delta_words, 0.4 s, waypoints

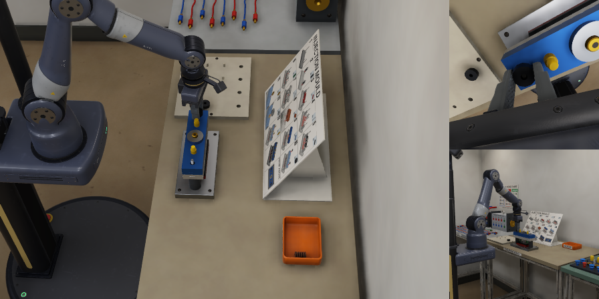R -127 1385 1303, 0 100 -1, -25 -1 -97, 27. Base. Camera 1523, -3 77 64, 100 4 0

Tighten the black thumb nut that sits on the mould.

R right 1 cw 20 close 5 B500500500
